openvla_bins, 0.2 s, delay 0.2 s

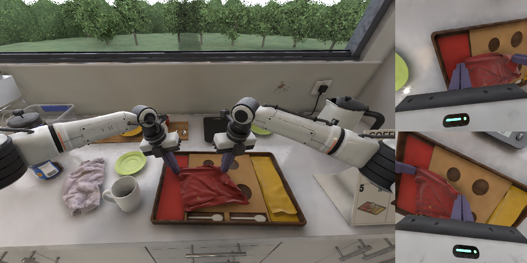R 102 139 587, -11 75 65, 96 -9 26, 2. L -87 150 614, 28 76 59, 96 -19 -21, 2. Base. Head -3 39. Camera 534, 0 -78 -63

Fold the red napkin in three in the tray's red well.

123 129 127 128 125 126 0 131 128 127 128 130 127 0 128 128 128 128 128
